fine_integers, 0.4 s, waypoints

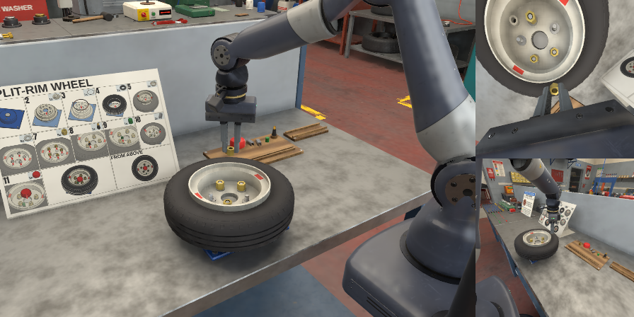R 507 201 142, 0 0 -100, 62 78 0, 16. Base. Camera -202 661 573, 73 -49 -48, -55 -83 2
50721,20077,14248,10300,29657,6,1632,0,0,0

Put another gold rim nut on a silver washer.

46095,26685,13923,-1648,31388,72,14,-2,-1,0
